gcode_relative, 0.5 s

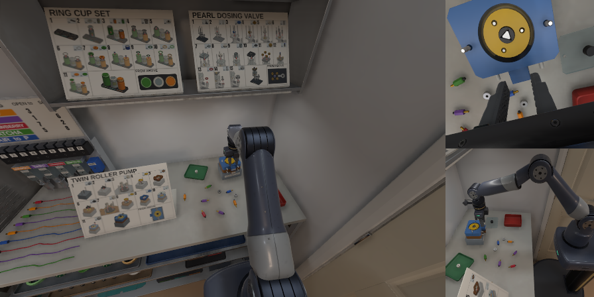R 649 -60 147, -1 -1 -100, 10 -99 0, 32. Base. Camera 27 136 774, 77 -16 -62, -20 -98 0

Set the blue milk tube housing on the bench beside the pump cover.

G91 G1 X0.9 Y-0.3 Z-17.5 A0.0 B0.0 C0.0 S37.6
